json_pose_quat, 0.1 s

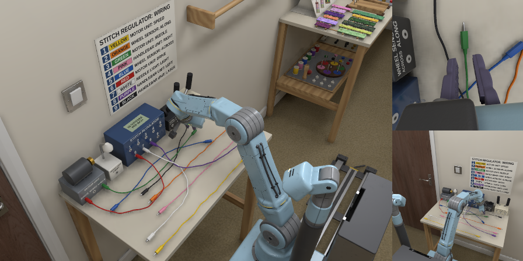R 584 -160 911, 10 -39 -92, -97 -24 0, 20. Base. Camera -134 749 1939, 44 -59 -67, -80 -59 -1
{"arm": {"position": [0.584, -0.160, 0.911], "rotation": [0.126, 0.771, -0.603, 0.163], "gripper": 0.020}, "base": [0.000, 0.000, 0.000]}

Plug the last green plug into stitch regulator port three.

{"arm": {"position": [0.586, -0.165, 0.906], "rotation": [0.130, 0.758, -0.619, 0.160], "gripper": 0.019}}
